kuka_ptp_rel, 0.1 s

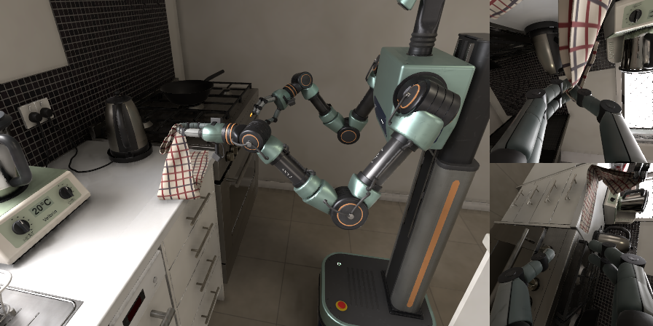R joints 14 11 128 45 -86 -20, 546 -130 1001, 63 59 -51, 37 35 86, 52, tips 0 -35 146, 12 34 147, -12 34 147. L joints 25 14 107 25 -46 -111, 715 254 1092, 98 -19 -7, 20 94 26, 0, tips 0 6 145, 12 -4 148, -12 -5 148. Torso joints 643. Camera 345 1008 1432, 20 -85 -49, -97 -22 -2

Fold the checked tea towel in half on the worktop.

R: GRIP(52.2)
L: PTP_REL {A1 1.24, A2 -2.36, A3 -1.89, A4 0.76, A5 -1.30, A6 -5.89}
